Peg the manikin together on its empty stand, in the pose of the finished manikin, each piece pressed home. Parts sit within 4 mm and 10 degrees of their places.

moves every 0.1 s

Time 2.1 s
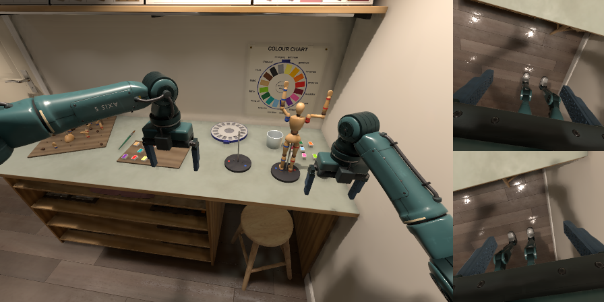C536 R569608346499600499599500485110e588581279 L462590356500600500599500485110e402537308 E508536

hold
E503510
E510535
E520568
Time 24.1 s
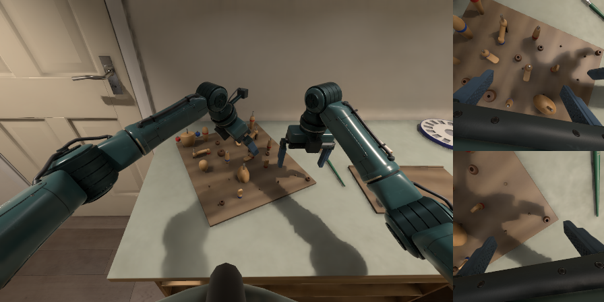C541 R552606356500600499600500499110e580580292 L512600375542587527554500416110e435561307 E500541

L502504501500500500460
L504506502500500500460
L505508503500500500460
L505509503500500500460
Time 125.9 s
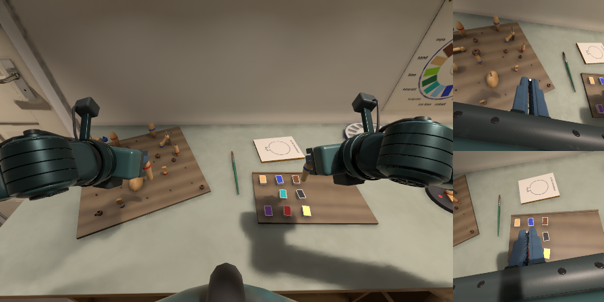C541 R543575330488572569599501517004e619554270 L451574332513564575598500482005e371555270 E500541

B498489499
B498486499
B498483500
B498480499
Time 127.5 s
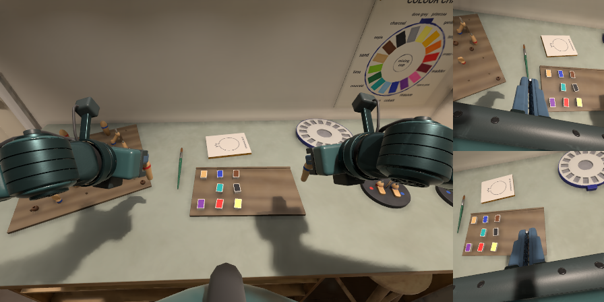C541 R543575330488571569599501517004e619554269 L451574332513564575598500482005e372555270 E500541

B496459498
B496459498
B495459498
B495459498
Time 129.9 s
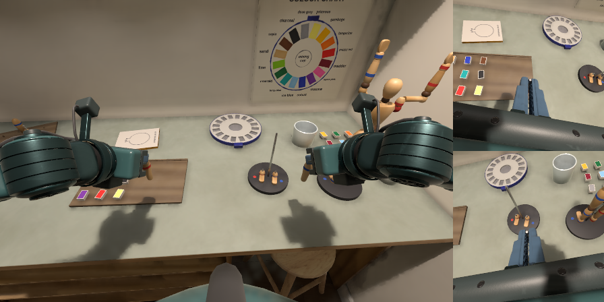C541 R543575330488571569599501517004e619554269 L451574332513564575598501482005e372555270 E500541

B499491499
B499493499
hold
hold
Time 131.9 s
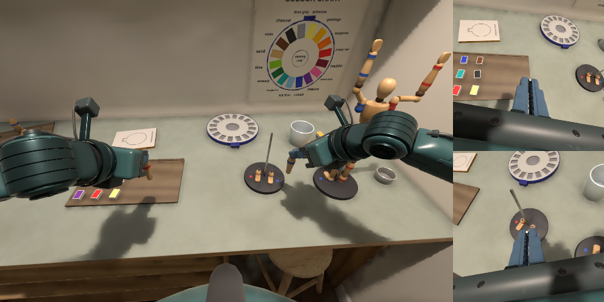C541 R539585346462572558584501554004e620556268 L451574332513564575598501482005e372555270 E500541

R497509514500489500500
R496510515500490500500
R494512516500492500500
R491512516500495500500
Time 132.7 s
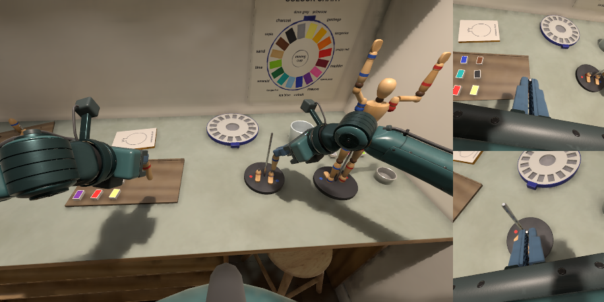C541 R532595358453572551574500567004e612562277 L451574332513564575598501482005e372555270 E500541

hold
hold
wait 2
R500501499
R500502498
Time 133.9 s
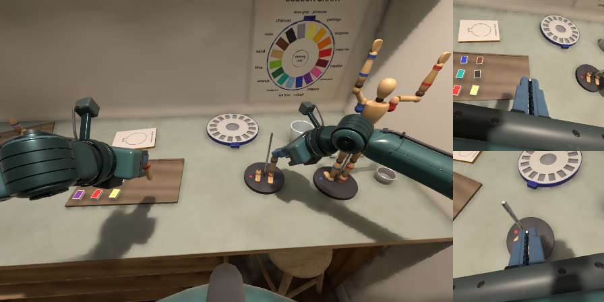C541 R531596358453572552574500567004e612562277 L451574332513564575598501482005e372555270 E500541

hold
R500502500
R500503500
R500503500
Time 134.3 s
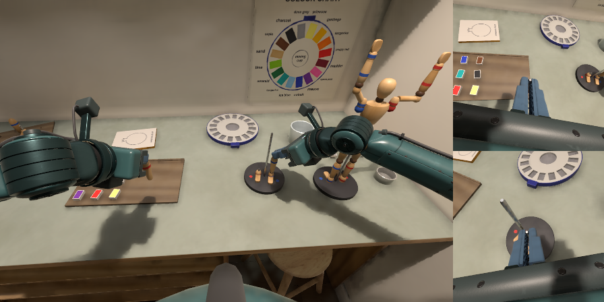C541 R531596358453572552574500567004e612563277 L451574332513564575598501482005e372555270 E500541

R500503500
R500503500
R500504500
R500504500
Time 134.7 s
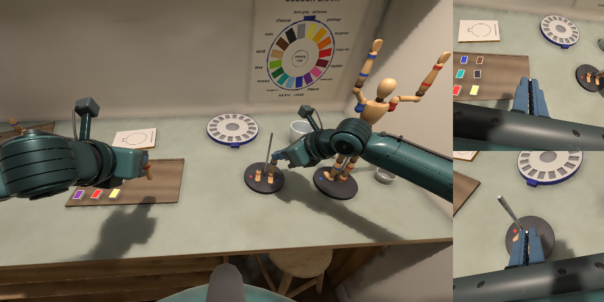C541 R531598358453572552574500567004e612563276 L451574332513564575598501482005e372555270 E500541

R499504500
R500503500
R500504500
R500505499499500500500
R499505499
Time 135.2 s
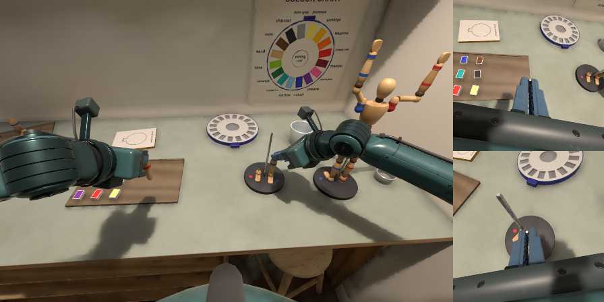C541 R531598358453571552574500567004e612564276 L451574332513564575598501482005e372555270 E500541

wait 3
R499504500
R500502500
R500500500
R500499499
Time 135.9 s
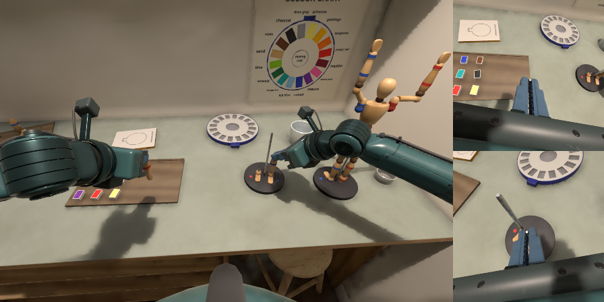C541 R531598358453572552574501567004e612564276 L451574332513564575598500482005e372555270 E500541

R500498499
R500497499
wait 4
R500496499
hold
hold
hold
R500498499
R500499499501500500514
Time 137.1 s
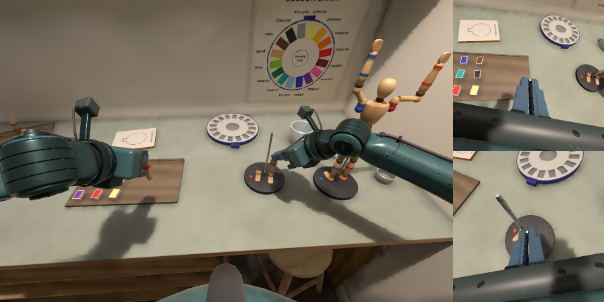C541 R531598358453572551574501567004e612563276 L451574332513564575598501482005e372555270 E500541

R500500499500500500511
hold
hold
hold
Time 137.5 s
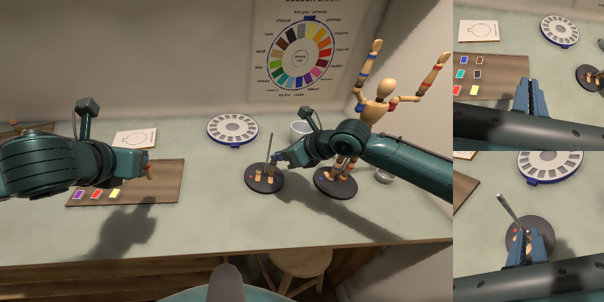C541 R531598357453572551574501567015e612564276 L451574332513564575598501482005e372555270 E500541

hold
hold
hold
R505495495e507493495
R511491489
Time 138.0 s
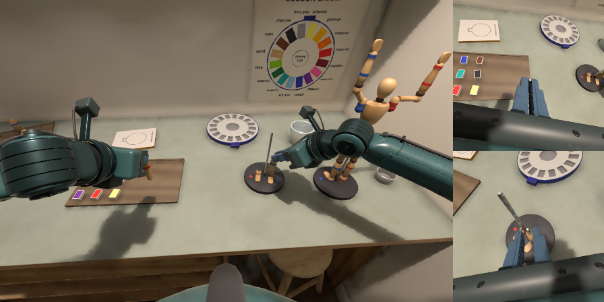C541 R533597356453572551574501567015e613562276 L451574332513564575598500482005e372555270 E500541

R514488484500502500500
R513488483499504500500
R510489483498506499500
R508491482498509499500
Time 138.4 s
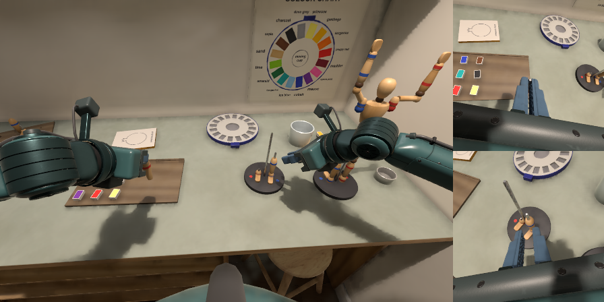C541 R538592349457573553579501562015e618558270 L451574332513564575598500482005e372555270 E500541

R506491481497511499500
R506491480497511498500
R506490481497512498500
R507490481496512498500
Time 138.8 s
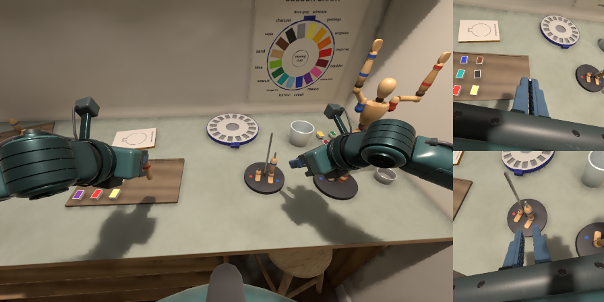C541 R540588341469576557588502547015e620556267 L451574332513564575598501482005e372555270 E500541

R507491481496512498500
R506492481497512498500
R506493481497511499500
R506492482497510499500
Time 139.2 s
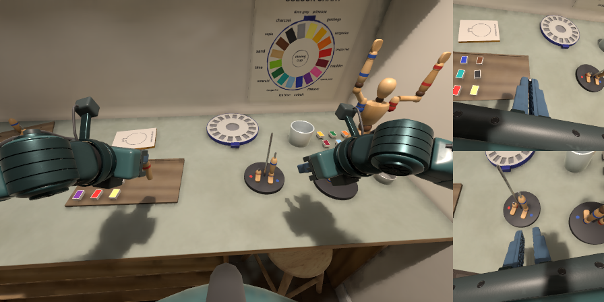C541 R543585333480579557595502532015e620555267 L451574332513564575598500482005e372555270 E500541

R506493484497510498500
R505494486497509498500
R504495488497508499500
R503496489498506499500
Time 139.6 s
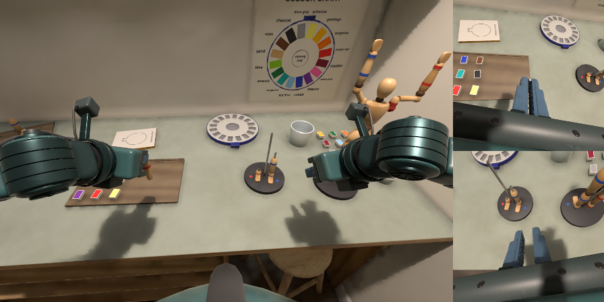C541 R545582327488582556598501519015e620554268 L451574332513564575598501482005e372555270 E500541

R502497493499504499500
hold
hold
hold
L506501502500503500500
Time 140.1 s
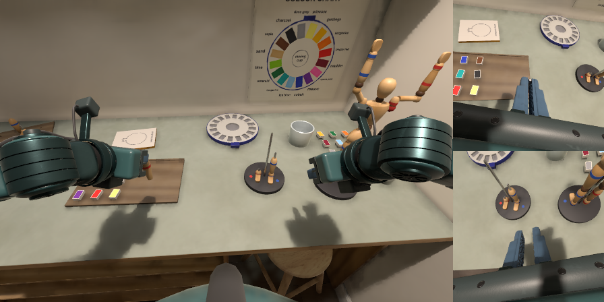C541 R546582326490582556599500517015e620554269 L451574332513564575598501482005e372555270 E500541

L513502505500506500500
L516503507500507500500
L517503507500507500500
L517504507500507500500
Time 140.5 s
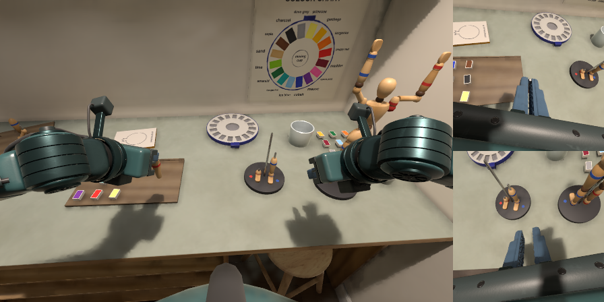C541 R546582326490582556599500517015e620554269 L457575335520564574596501474005e374556273 E500541

L518504506500508500500
L519504507500509500500
L520504508500509500500
L521505509500509499500
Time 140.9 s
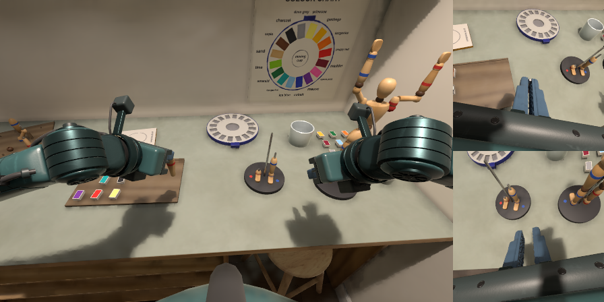C541 R546582326490582556599500517015e620554269 L465577338528565571593501462005e378559277 E500541

L522505509500510499500
L524505510500511500500
L526505511500511500500
L526505511500511500500
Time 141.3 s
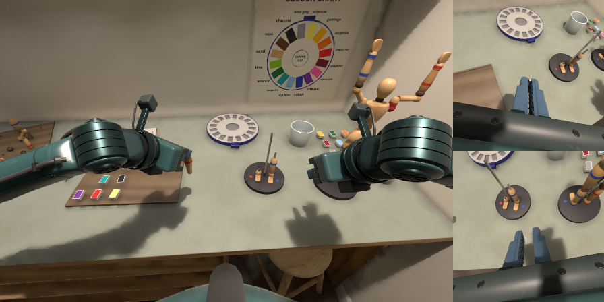C541 R546582326490582556599500517015e620554269 L475579342539565565586500449005e383561282 E500541

L526505510500512500500e512500513
L527505509500513500500e513499513
L528504509500513500500e515501514
L527504510501512499500e515502514
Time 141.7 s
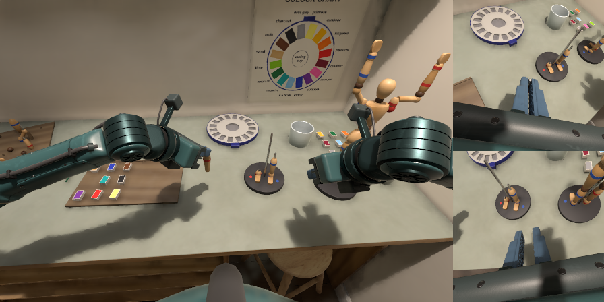C541 R546582326490582556599500517015e620554269 L486582345550565557575500434005e389562288 E500541

Re501498499 L526505511501512499500e516501513
L526506511500512500500
L526505510500512500500
L525506509500511500500
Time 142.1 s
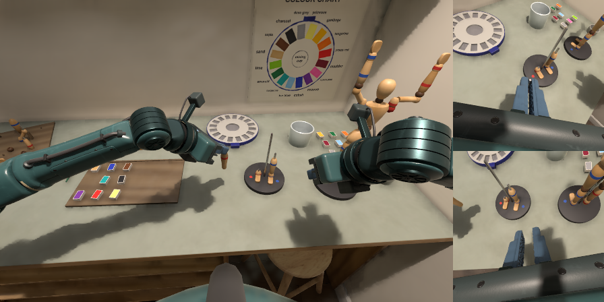C541 R546582326490582556599500517015e620553269 L497584350560564548562500422005e396562294 E500541

L524505509500511500500
L523505508500511500500
L522505507500510500500
L521505506500509500500
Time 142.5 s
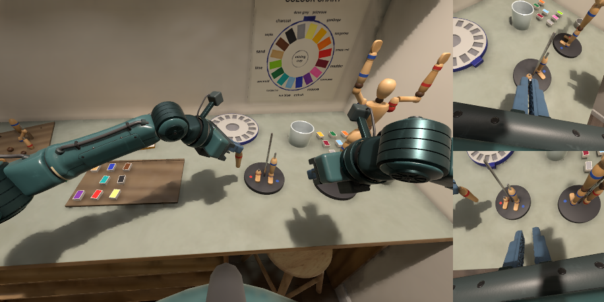C541 R546582326490582556599500517015e620553269 L507587353566565538549500413005e404562299 E500541

L520505506500509500500
L520506507500508500500
L520508507500506500500
L519509507500504500500
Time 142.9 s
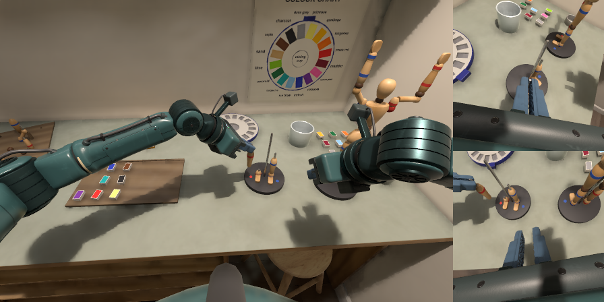C541 R546582326490582556599500517015e620553269 L516589356570565530539500408005e412563302 E500541

L516510507
L515510507
L514509506
L509505504
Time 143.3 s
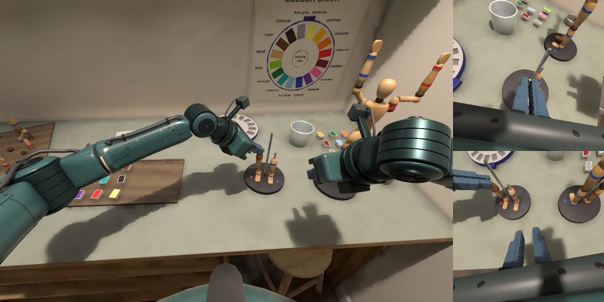C541 R546582326490582556599500517015e620553269 L523593358571565528537500407005e419565304 E500541

hold
hold
hold
L499501499
hold
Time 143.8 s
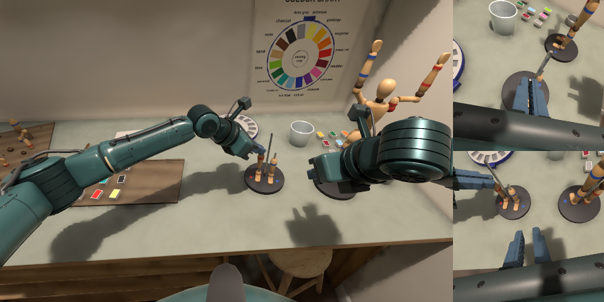C541 R546582326490582556599500517015e620553269 L523594359571565529537500407005e420565304 E500541

L499502499
L500503500
L500504500
L501503500
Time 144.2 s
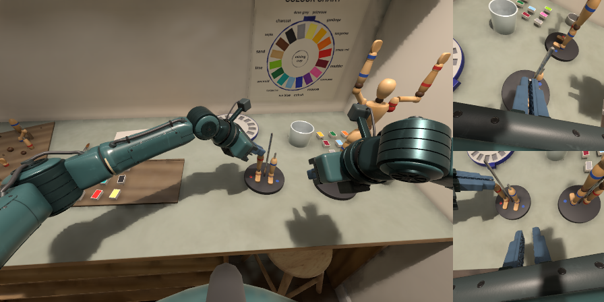C541 R546582326490582556599500517015e620553269 L523595359571565529537500407005e420566304 E500541

L500503500
L500503500
L500504500
L500504500
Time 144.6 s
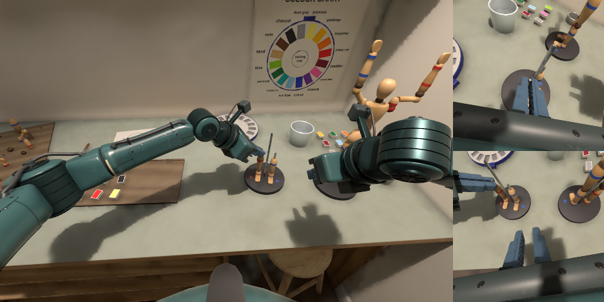C541 R546582326490582556599500517015e620553269 L523596359571565529537500407005e420566303 E500541

L500504500
L499504500
L500503500
L500503500
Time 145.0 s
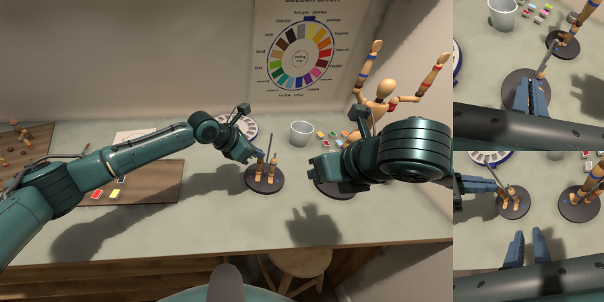C541 R546582326490582556599500517015e620553269 L523598359571564529537500407005e420567303 E500541

L500504500
L500505500
L500505500e499499501
L500506500e500499501
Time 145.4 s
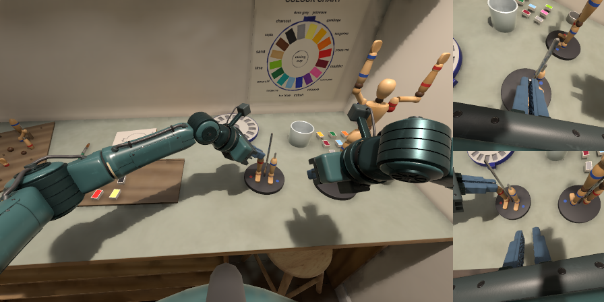C541 R546582326490582556599500517015e620553269 L523598359571564529537500407005e420567303 E500541

hold
hold
R500501500
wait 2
L501505500
L501503500
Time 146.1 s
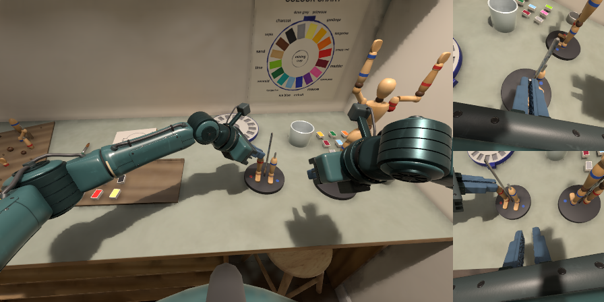C541 R546582326490582556599500517015e620553269 L523598359571564529537500407005e420566303 E500541

L501501500
L500499500
L500498500
L500497500
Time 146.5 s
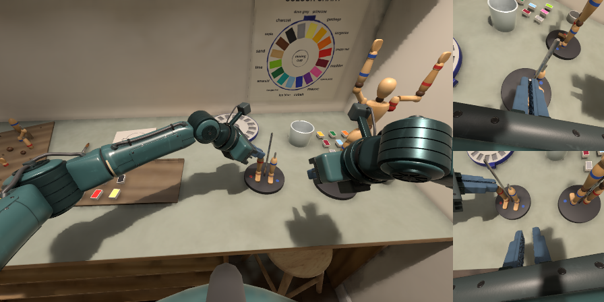C541 R546582325490582556599500517015e620553269 L523597359571565528537500407005e420566303 E500541

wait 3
L500498500
L500500500501500499515
L500500500501500499511
L500501500500500500500
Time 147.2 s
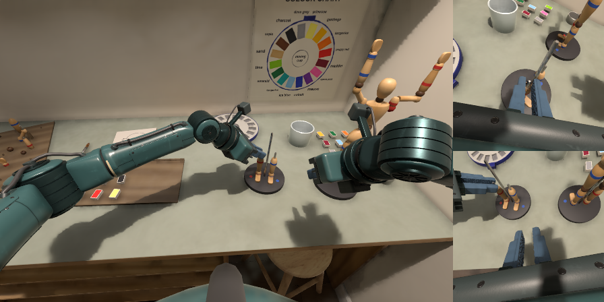C541 R546582325490582556599500517015e620553269 L523597359571564529537500407011e420566303 E500541

hold
hold
hold
L493496496
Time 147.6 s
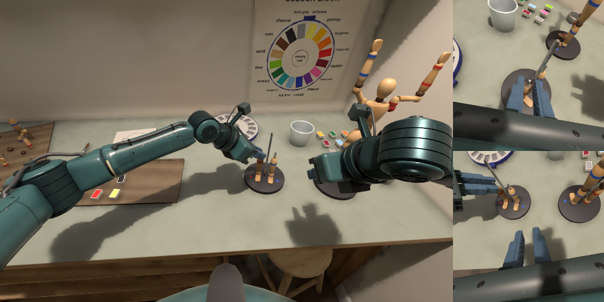C541 R546582325490582556599500517015e620553269 L523597359571564529537500407016e420566303 E500541

L486491493
L481489493500499500500
L480491493499497501500
L478494492498495502500
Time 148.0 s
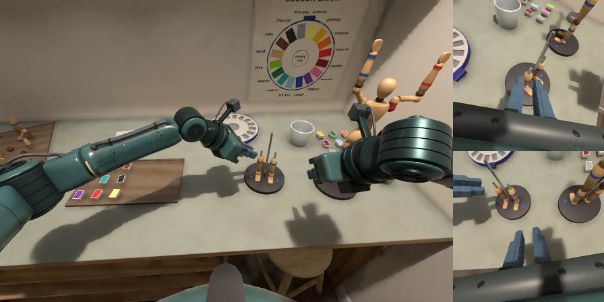C541 R546582325490582556599500517015e620553269 L516594356570565530539500408016e413565302 E500541

L477495491498493502500
L476496490497492502500
L476496489497491502500
L475496488497490503500e479492492
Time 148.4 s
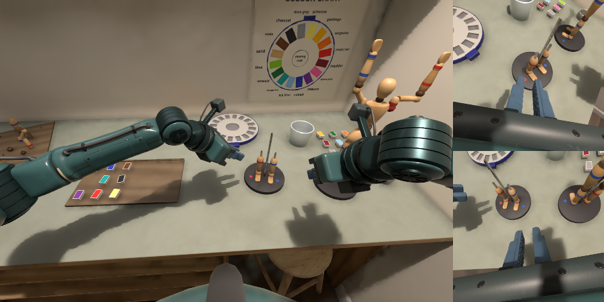C541 R546582325490582556599500517015e620553269 L505591351563568536551498414016e404563298 E500541

L474496488497489503500
L471495488496489503500
L470494488496489503500
L468495486496488504500
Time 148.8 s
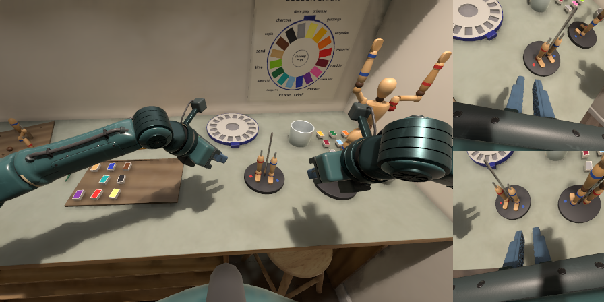C541 R546582325490582556599500517015e620553269 L493589346554573542565496424016e395560294 E500541

L466496485496487504500
L467496484496487503500
L468496484496488503500
L469495484496488504500
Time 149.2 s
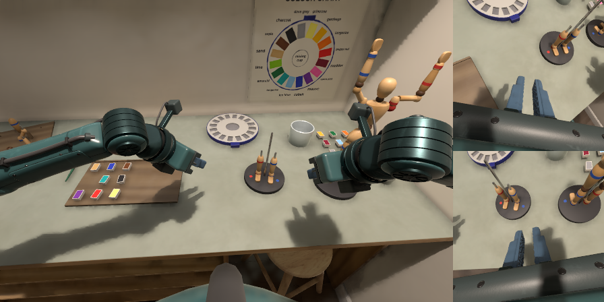C541 R546582325490582556599500517015e620553269 L479587340542578547578496438016e387558288 E500541

L469493485496488504500
L470494486496489503500
L471496486497489503500
L473496487497490503500
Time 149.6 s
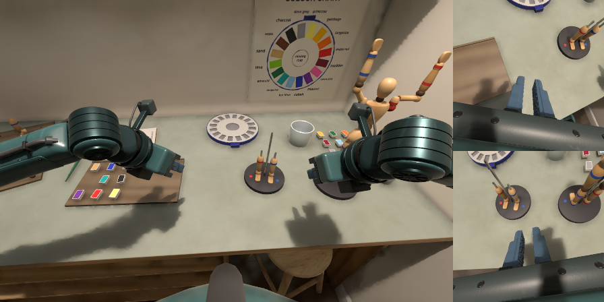C541 R546582325490582556599500517015e620553269 L466585334530582549587497452016e380554282 E500541

L475496487497490503500e488489488
L476497488497491503500
L477497489497491502500
L478496490497492502500
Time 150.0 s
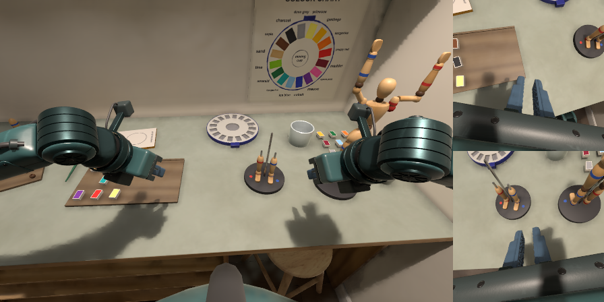C541 R546582325490582556599500517015e620553269 L456583329521585549593498464016e375551277 E500541

L479496490497492502500
L481497489498493502500
L484498490498494502500
L490499494498496502500
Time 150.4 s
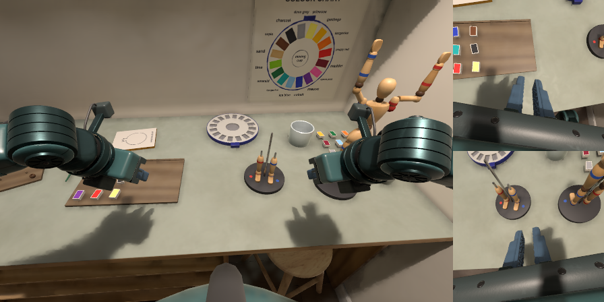C541 R546582325490582556599500517015e620553269 L449582326514586548596500472016e371549272 E500541

hold
L500500500500500500500
hold
hold
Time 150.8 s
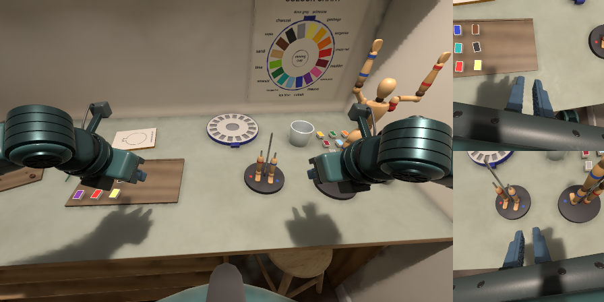C541 R546582325490582556599500517015e620553269 L448582325513587548596500473016e371548271 E500541

hold
B500501500
B500503500
B500504500
B500506500
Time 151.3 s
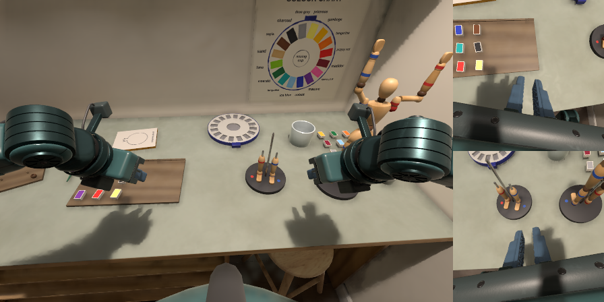C541 R546582325490582556599500517015e620553269 L448582325513587548596500473016e372548271 E500541

B501508500
B501510501
B501511501
B500513501
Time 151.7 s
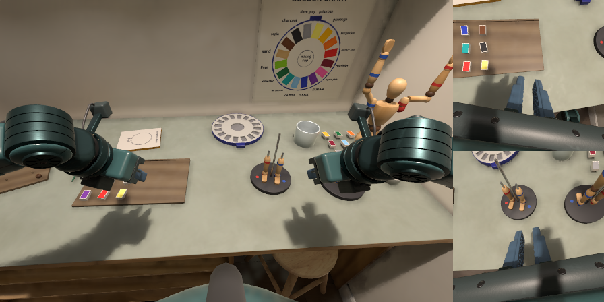C541 R546582325490582556599500517015e620553269 L448582325513587548596500473016e371548271 E500541

B500515500
B501517500
B501518501
B501519501
